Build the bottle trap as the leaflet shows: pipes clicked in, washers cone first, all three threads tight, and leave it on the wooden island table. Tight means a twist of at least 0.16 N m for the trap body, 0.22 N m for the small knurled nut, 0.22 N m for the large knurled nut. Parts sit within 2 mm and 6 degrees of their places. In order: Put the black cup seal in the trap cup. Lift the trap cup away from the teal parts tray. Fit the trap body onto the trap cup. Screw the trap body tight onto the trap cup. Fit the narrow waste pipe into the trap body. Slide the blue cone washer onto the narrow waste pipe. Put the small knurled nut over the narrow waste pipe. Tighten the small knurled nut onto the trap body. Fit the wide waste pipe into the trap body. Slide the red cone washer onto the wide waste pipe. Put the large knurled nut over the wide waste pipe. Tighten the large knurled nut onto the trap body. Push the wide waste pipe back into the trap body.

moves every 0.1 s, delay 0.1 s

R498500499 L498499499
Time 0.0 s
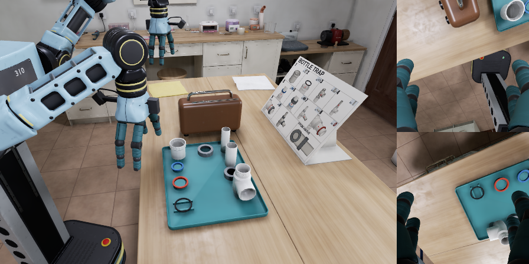C533 R468585367499600500522500598112t519434631i519566631m481566631r481434631e404557335 L468567484499600501479501402112t519566631i519434631m481434631r481566631e400521519

B502497502
B506490506
R499500498 B513480512
B519470518
B525462523
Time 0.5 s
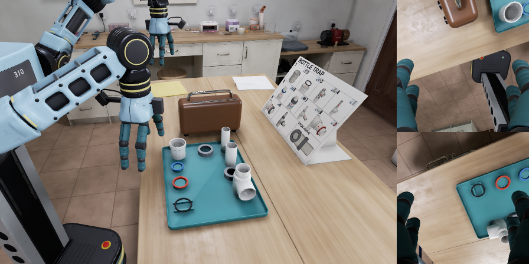C533 R472585365499600500519500598112t519434631i519566631m481566631r481434631e407557332 L468567482499600500482500402112t519566631i519434631m481434631r481566631e401520515

B529456527
B533451530
B535448532
L499500501 B536447533
B535448532
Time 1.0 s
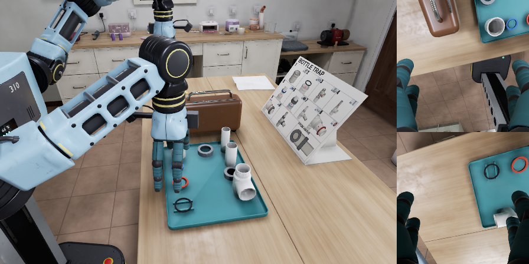C533 R491585350499600500508500600112t519434631i519566631m481566631r481434631e429557312 L474567466499600500493500400112t519566631i519434631m481434631r481566631e402520494

B533450530
L498499500 B530455528
B525461524
B520469519
B514478514
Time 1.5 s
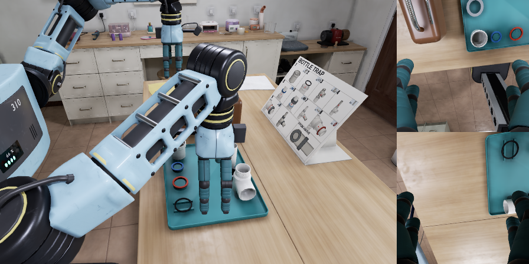C533 R511586338499600500497500600112t519434631i519566631m481566631r481434631e456557292 L481567452499600501504501400112t519566631i519434631m481434631r481566631e407521470

B508488508
hold
B500499500
hold
B501498501
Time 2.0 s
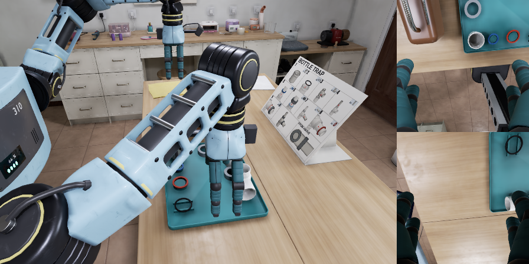C533 R513585338499600500496500600112t519434631i519566631m481566631r481434631e459557290 L481567451499600500505500400112t519566631i519434631m481434631r481566631e407521467

B502497502
B503496502
B503495503
B503495503
B504494504
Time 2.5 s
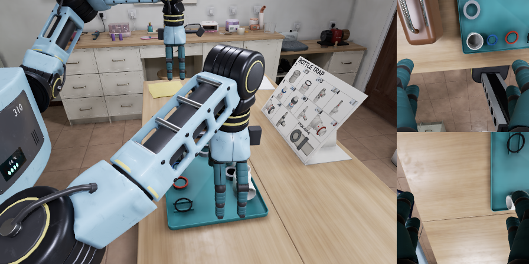C533 R515585337499600500495500600112t519434631i519566631m481566631r481434631e461557289 L483567450499600500506500400112t519566631i519434631m481434631r481566631e408521465

B504494504
B504493504
B505493504
B505492505
B505492505
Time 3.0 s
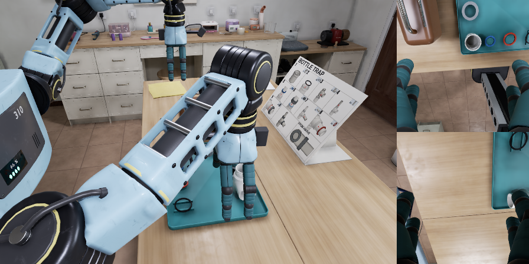C533 R517585336499600500493500600112t519434631i519566631m481566631r481434631e464557287 L484567448499600500508500400112t519566631i519434631m481434631r481566631e409521463

B505491505
B506491505
B506491505
B506491505
B506491506
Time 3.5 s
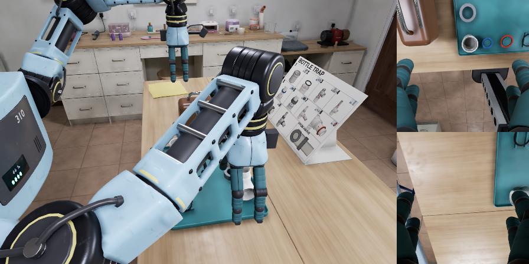C533 R521585334499600500491500600112t519434631i519566631m481566631r481434631e469557284 L485567446499600500509500400112t519566631i519434631m481434631r481566631e410521459

B505491506
B505491505
B506492505
B506492505
B505492505
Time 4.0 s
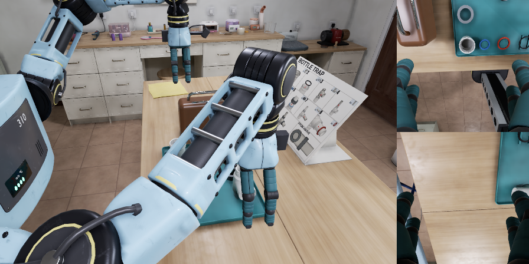C533 R525585332499600500489500599112t519434631i519566631m481566631r481434631e475557281 L487567443499600500512500401112t519566631i519434631m481434631r481566631e412521454

B505492505
R498499499 B504493505
B504493504
B504494503
B504494503
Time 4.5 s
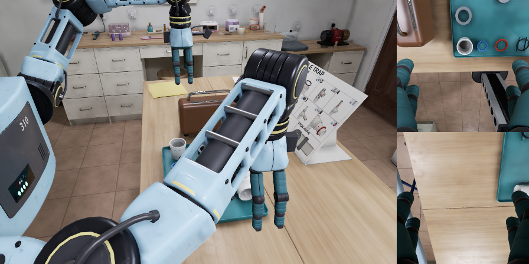C533 R528585331499600500487500599112t519434631i519566631m481566631r481434631e479557279 L488567441499600500513500401112t519566631i519434631m481434631r481566631e413521451

B503495503
B503496503
B502496503
B502497502
B501498501
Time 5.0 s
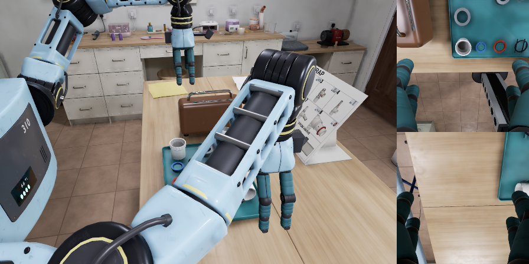C533 R530585331499600500486500599112t519434631i519566631m481566631r481434631e481557278 L489567440499600500514500401112t519566631i519434631m481434631r481566631e413521449

hold
hold
hold
hold
hold
hold
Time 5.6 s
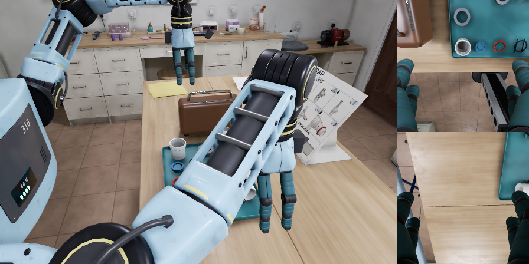C533 R530585330499600500486500599112t519434631i519566631m481566631r481434631e481557278 L489567440499600500514500401112t519566631i519434631m481434631r481566631e414521449

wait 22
L496499503500497500500
L491499511500491500500
L483500522499483500500
L474502532498474500500
L465507539497465501500
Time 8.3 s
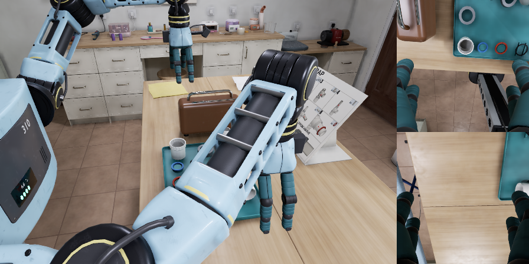C533 R531585330499600500486500599112t519434631i519566631m481566631r481434631e481557278 L485567446499600499530499405112t519566631i519434631m481434631r481566631e409522452

L458514543495458502500
L453523541493452504500e462531525
L452533535490448507500e462541527
L455543523488447510500e467551527
L463552508485449513500e475560525
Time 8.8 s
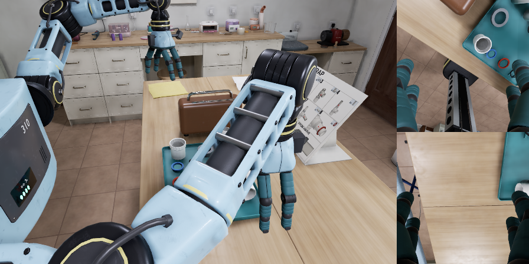C533 R530585331499600500486500599112t519434631i519566631m481566631r481434631e481557278 L468575460499599488578493438112t519566631i519434631m481434631r481566631e396532460

L476557490484453514500e487568522
L493557472483459515500e502572517
L511551454482467514500e519573512
L526542439483475512500e538580506
L538529426486482511500e551564500
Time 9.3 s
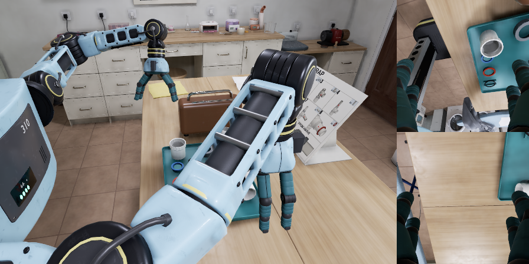C533 R530585331499600500486500599112t519434631i519566631m481566631r481434631e481557278 L464596452495593463600503494112t519566631i519434631m481434631r481566631e391558469

L546515414491489509500e566549492
L548501405497495508500e577528485
L543490400503498507500e581511478
L535483401509499505500e581495471
L526479406514500502500e575481467
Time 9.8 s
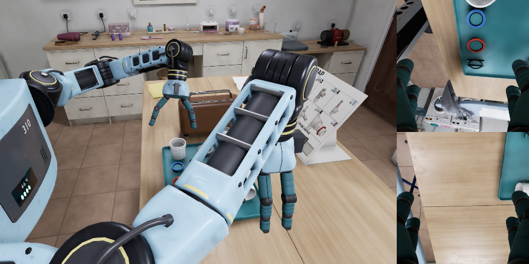C533 R531585330499600500486500599112t519434631i519566631m481566631r481434631e481557278 L483600413488589456598517507112t519566631i519434631m481434631r481566631e423577463

L517478415518499500500e568470463
L510479426521498497500e558463462
L505482438522497495500e546458462
L503485450521497493500e536459464
L501488461519496492500e526463469
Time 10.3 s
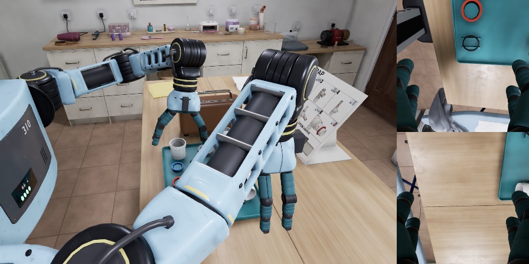C533 R530585330499600500486500599112t519434631i519566631m481566631r481434631e481558278 L488593384491598482598512513112t519566631i519434631m481434631r481566631e446563448

L500490472516496492500e519468473
L499493481512497493500e512476480
L499496488508498495500e507484487
L499497494
hold
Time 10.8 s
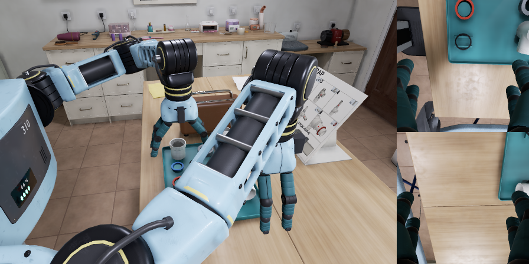C533 R530585330499600500486500599112t519434631i519566631m481566631r481434631e481557278 L489591376499600498598501518112t519566631i519434631m481434631r481566631e451554441

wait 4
L498499500
hold
hold
hold
R496502498505505501500e499502490 L498515499t500489500i500511500m500511500r500489500
R493506497510510502500e498504479 L498531500t500488500i500512500m500512500r500488500
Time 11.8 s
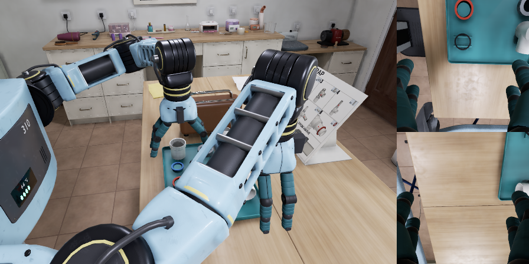C533 R530585330499600501487499599112t519434631i519566631m481566631r481434631e481557277 L488591376500600499598501518112t519564631i519436631m481436631r481564631e451554441

R491509495514515503500e496506469 L498549500t500489500i500511500m500511500r500489500
R490510494516516505500e494508466 L499560500t500489499i500511499m500511499r500489499
R489511495517517506500e493512466 L498566500t500489499i500511500m500511500r500489500
R489511495517517507500 L498567500t500489494i500511496m500511496r500489496
R489511495517517508500 L497568500t500486486i500512489m500512489r500488489
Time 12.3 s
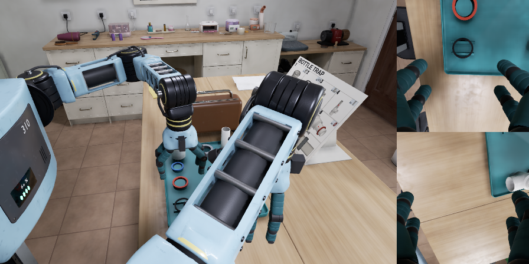C533 R527589329496598520507480598112t519434631i519566631m481566631r481434631e480560267 L488612376499600499598501519078t519546631i519452631m481452631r481548631e451561442

R489511495517517509500 L498566500t500484483i500515484m500515484r500485484
R489511495517516509500 L499559500t500492496i500509497m500509497r500491497
R490511495516515510500 L499548500t500495499i500514496m500514496r500486496
R492508496512511507500 L499531500t500498497i500505494m500505494r500495494
Lt500497494i500501494m500501494r500499494
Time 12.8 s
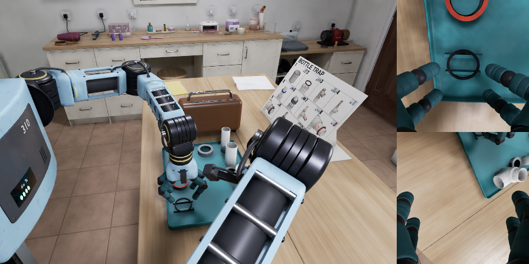C533 R523594328492590543532461587112t519434631i519566631m481566631r481434631e475567254 L488636376499600499598501518045t519531619i519470621m481470621r481530621e451572442

Li500499494m500499494r500501494
Lt500497498i500502498m500502498r500498498
Lt500492496i500512495m500512495r500488495
Lt500501500i500501498m500501498r500499498
hold
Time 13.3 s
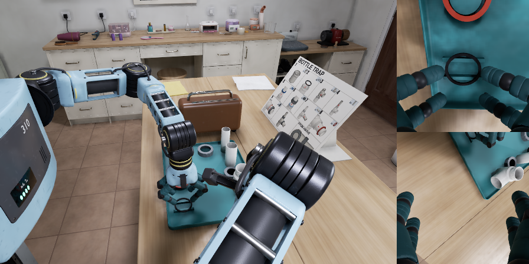C533 R522595328492588547536459584112t519434631i519566631m481566631r481434631e474570251 L488639376500600499598501518031t519524611i519477613m481477613r481523613e450574442

hold
R498499500 Li500497500m500497500r500503500
hold
R498499501
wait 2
R495503498505504504500 L500512500
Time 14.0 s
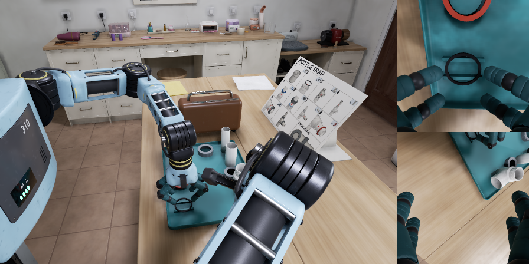C533 R522595328492588547536459584112t519434631i519566631m481566631r481434631e474570251 L488639376500600499598501518041t519529613i519472613m481472613r481528613e450574442

R493507497510509508500 L501524500
R490511495514512511500 L501529499
R491511495514513511500 L500526499
R492508496510510509500 L499517499
hold
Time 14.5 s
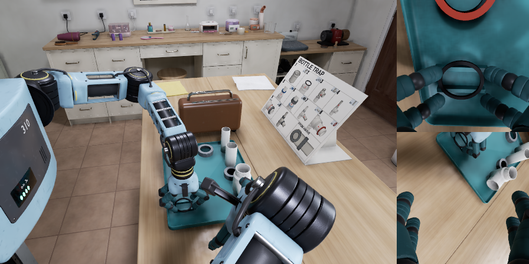C533 R519598327489579560551453572112t519434631i519566631m481566631r481434631e470574246 L489647376499600499598501518041t519529613i519472613m481472613r481528613e451577441

R498501500503502502500
Li500499501m500499501
hold
Li500498502
R498502500502502502500 Li500509497m500509497r500491496
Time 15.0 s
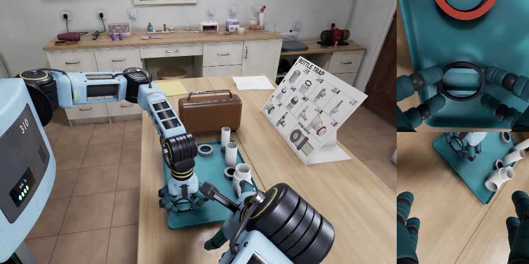C533 R519599327489577563554451568112t519434631i519566631m481566631r481434631e468576244 L489647376499600499598501518041t519529613i519472612m481472612r481529613e451578440

R495505498507506507500
R492509497511509511500 Li500509497m500509497r500500499
R490511496514511514500 L498504500500501500500t500499500i500498501m500498501r500498500
R489512496515511515500e483510483 Lt500497500i500499501m500498501r500495499
R489512496515511516500 Lt500495499i500501500m500500499r500492498
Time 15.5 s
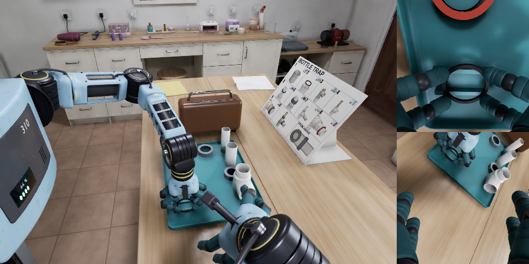C533 R516602326487565575568451554112t519434631i519566631m481566631r481434631e463579239 L489648376500600499598500518033t519527612i519478610m481479610r481527612e451578440

R490513496515510517500 L497503500t500497499i500499500m500499500r500494498
R490512496515510517500 L497501500t500494496i500503497m500503497r500492495
R490512496515509518500 L497494500i500504497m500504497r500492495
R490512496515508518500 L497484501500504500500
R489513497515507518500 L497475507500509500500t500496497i500507496m500506496r500493496
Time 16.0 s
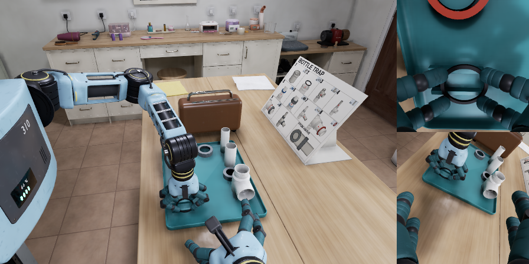C533 R512607325485544588585461534112t519434631i519566631m481566631r481434631e457584233 L489646376500600499599500517030t519524609i519477609m481478609r481523609e451578441

R489513497515507518500 L497473516500516500500m500507497
R489513497515506519500 L496476525500521500500
R489513497514505519500 L495482533500523500500
R489513497514504520500 L494487537500524500500
R490513498514503520500 L494490539500524501500
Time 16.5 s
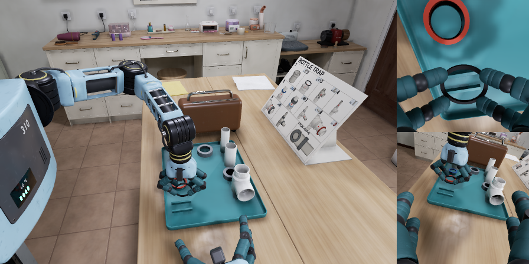C533 R507611324484521596596480521112t519434631i519566631m481566631r481434631e451589231 L487638386500600499599500490030t519524609i519478609m481478609r481523609e445573449

R490513498514502519500 L494490539500525501500e476490523
R490512498514502518500 L494490540500525500500e475490521
R492510497511501514500 L493491540500525500500
R494506498507501509500 L493491541501524500500
L492491540501524500500
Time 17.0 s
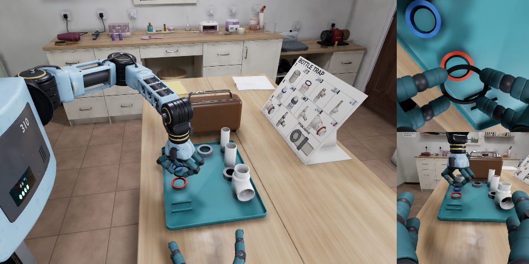C533 R504615323483501599599499517112t519434631i519566631m481566631r481434631e449593232 L485634400500600499591500459030t519524608i519478609m481478609r481523609e436570456

L493491540501525500500
L493491539500525500500
L493490539500525500500
L493490539500524500500
L493491540501524500500
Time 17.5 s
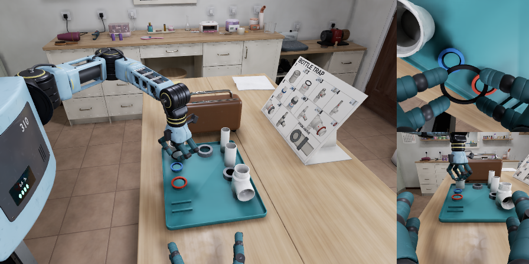C533 R504615323484499599599501516112t519434631i519566631m481566631r481434631e449594232 L483630417499600499572500430030t519524608i519478609m481478609r481523609e425568463

L493491540501525500500
L493491540501525500500
L494495537500522500500
L495503533500517500500
L496507524500511500500
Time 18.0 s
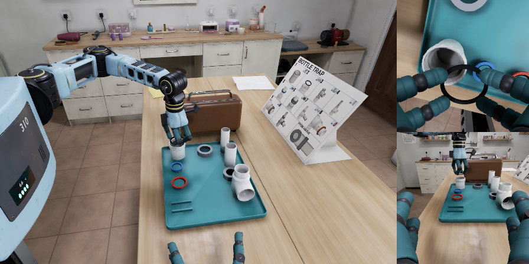C533 R504615323484499599599501516112t519434631i519566631m481566631r481434631e449594232 L481628435499600499543500410030t519524608i519478609m481478609r481523609e413567467

L497506514
hold
hold
R499499500 L499500500501500500500
L499499500
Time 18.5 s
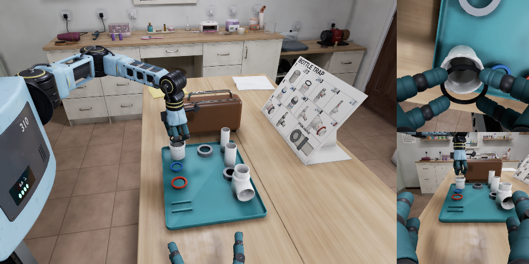C533 R504615323484499599599501516112t519434631i519566631m481566631r481434631e449594232 L480629438499600500539500408030t519524608i519478609m481478609r481523609e411567468

hold
L499500500
L498504501
L498508502
L498510502
L499510501
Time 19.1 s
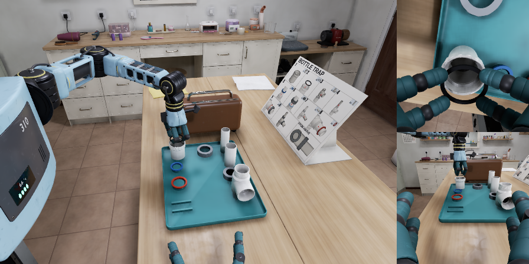C533 R504615323484499599599501516112t519434631i519566631m481566631r481434631e449594232 L480631439499600500539501408030t519524608i519478609m481478609r481523609e411567468

L499507500
hold
hold
hold
hold
Lt500497499i500506497m500506497r500495497
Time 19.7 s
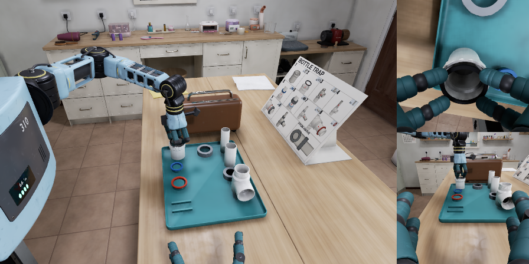C533 R504615323484499599599501516112t519434631i519566631m481566631r481434631e449594232 L480633439499600500539501408030t519524608i519478609m481478609r481523609e411568468

Lt500499500i500502499m500502499r500498499
L499500500500501500500t500502502i500498501m500497501r500502501
L499498500t500503502i500496502m500496502r500503502
L499492499t500503502i500495502m500495502r500504502
L499485499500499500500i500497501m500497501
L499486499
hold
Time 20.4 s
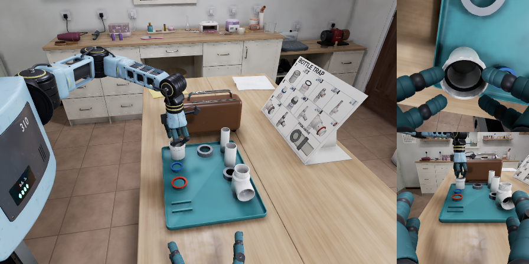C533 R504615323484499599599501516112t519434631i519566631m481566631r481434631e449594232 L480631439499600500538501408037t519526611i519474611m481474611r481526611e411567468

hold
hold
hold
Lt500502502i500498502m500498502r500501502
Lt500510511i500490511m500490511r500510511
Lt500523519i500475519m500475519r500524519
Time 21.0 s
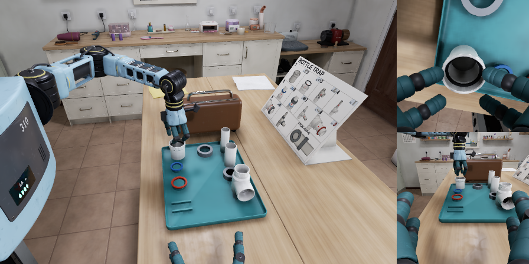C533 R504615323484499599599501516112t519434631i519566631m481566631r481434631e449594232 L480629439499600500539501408039t519528612i519473612m481473612r481527612e411567468

Lt500531518i500466518m500467518r500534518
Lt500526510i500471511m500471511r500529511
Lt500515503i500484504m500484504r500516504
Lt500508499i500491500m500491500r500509500
hold
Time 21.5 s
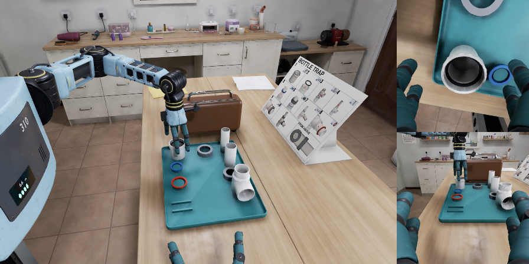C533 R504615323484499599599501516112t519434631i519566631m481566631r481434631e449594232 L480629439499600500539501408110t519563632i519437631m481437631r481563632e411567468

hold
Lt500488500i500512500m500512500r500489500
L499500500500501500500
L499505499t500488500i500512500r500489500
L498510499500500500500t500489499i500511499m500510499r500490499
L498510499t500488500i500511500m500511500r500490500
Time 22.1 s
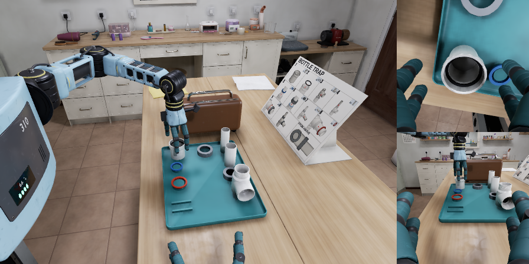C533 R504615323484499599599501516112t519434631i519566631m481566631r481434631e449594232 L480630439499600500538501408089t519552631i519447631m481447631r481554632e411567468

Lt500488500i500512500m500511500r500490499
Lt500494500i500505500m500505500r500489500
Lt500497500i500505500m500505500r500496500
Lt500499500i500504500m500505500r500495500
Lt500497500i500505500r500497500
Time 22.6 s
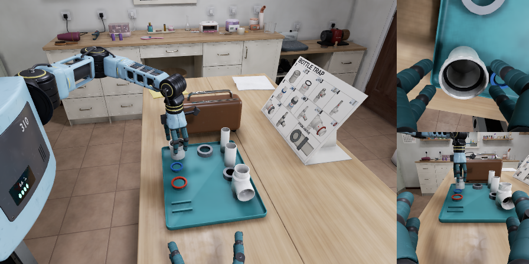C533 R504615323484499599599501516112t519434631i519566631m481566631r481434631e449594232 L480632439499600500539501408067t519540631i519457631m481457631r481542631e411568468

R498504505t500512500i500488500m500488500r500512500 Lt500495500i500504500m500504500r500496500
R496511516 Lt500488500i500512500m500512500r500488500
R495520527t500511500i500489500m500489500r500511500 L499499499500501500500t500488500i500512500m500512500r500488500
R494526536t500502500i500500499m500500499r500500499 Lt500495500i500511500m500512500r500488500
R493527538t500505501i500492501m500492501r500508501 Lt500501500i500500499m500500499r500495500
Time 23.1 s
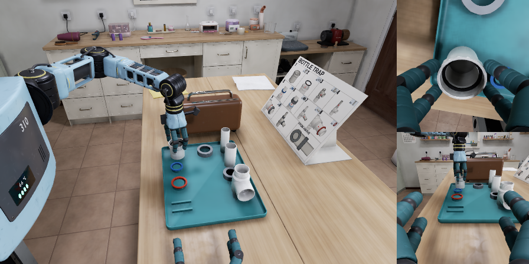C533 R503618327484499599599501516093t519446631i519555632m481555632r481445632e450596234 L480632438499600500538501408047t519530631i519467631m481467631r481533631e411568468

R493525536t500504500i500496500m500496500r500504500 L500499500500501500500t500496499i500506499m500506499r500495499
R494519527 L500492498t500488497i500515496m500515496r500485496
R496511516t500501500i500497500m500497500r500503500 L500479494500499500500t500482495i500525493m500525493r500476493
Rt500508500i500486500m500486500r500514500 L503471481t500482495i500527492m500527492r500475492
Rt500502500i500496500m500496500r500504500 L507473461500498500500
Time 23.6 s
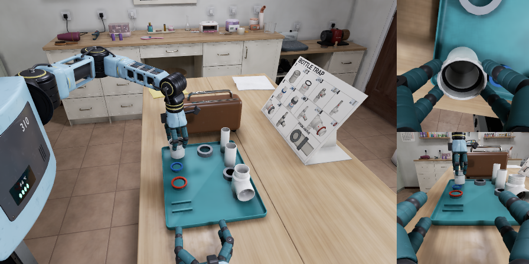C533 R501628340484499599599501516083t519450632i519550632m481549632r481450632e452603242 L480629438499600500538501407043t519528630i519469631m481469631r481529631e412567468

Rt500508500i500489500m500489500r500511500 L511480445
Rt500495499i500507499m500507499r500493499 L513486435500499500500t499484496e546496484
L513489431
L513490430
L513491430
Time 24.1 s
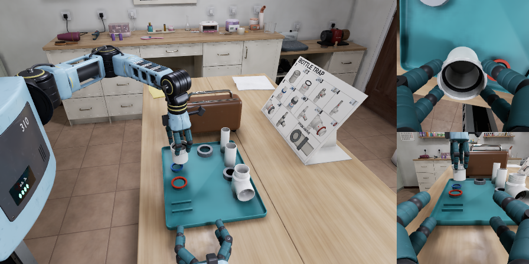C533 R501628341484499599599501516077t519452631i519546632m481546632r481454632e452603242 L485622418499600500539501408043t519528630i519470631m481470631r481529631e425566463

L513492429499499500500
L514492429
L514492429499499499500
L513492429
L512492430e540494448
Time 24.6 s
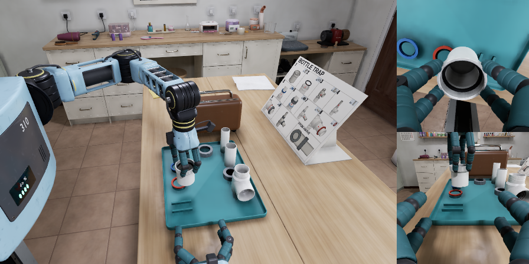C533 R501628341484499599599501516084t519450631i519549631m481549631r481451631e452603242 L491619389498600500540501409043t519528630i519470631m481470631r481529631e445565449

L512491430499499499500
L513491430
L514492430
L514492430500499499500
L512498438
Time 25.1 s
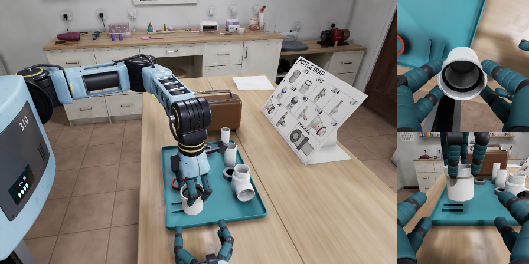C533 R501628340484499599599501516084t519450631i519550631m481550631r481450631e452602242 L497616360498600500541501409043t519528630i519470631m481470631r481529631e460563426

L509508451
L506512469
L503510485
L501505495
hold
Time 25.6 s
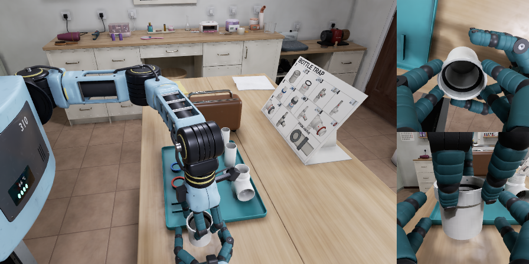C533 R501628340484499599599501516084t519450631i519550631m481550631r481450631e452602242 L501618341499600501542501409043t519528630i519470631m481470631r481529631e465564408

hold
L499500501499500500500
Rt500507500i500494500m500494500r500506500
R498500501t500513500i500488500m500488500r500512500
Rt500513500i500488500m500488500r500512500 L499499501
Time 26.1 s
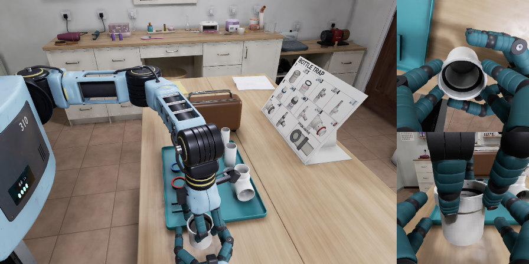C533 R501628340484499599599501516078t519453631i519547631m481547631r481453631e452602242 L501618341499600500542500409043t519528630i519470631m481470631r481529631e465564408

R497500501t500512500i500488500m500488500r500512500
Rt500512500i500488500m500488500r500512500
Rt500511500i500488500m500488500r500512500
Rt500508499i500486498m500488498r500511498
Rt500517496i500471493m500475494r500523494
